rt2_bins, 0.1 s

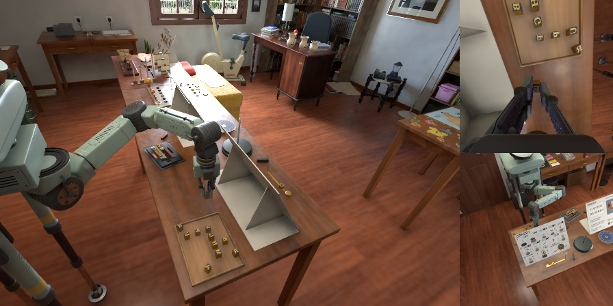R 672 -115 111, 0 0 -100, -98 21 0, 12. Base. Camera 457 -680 746, 37 71 -60, 90 -42 6

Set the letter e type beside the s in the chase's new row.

0 125 146 128 128 128 115 235 128 128 128
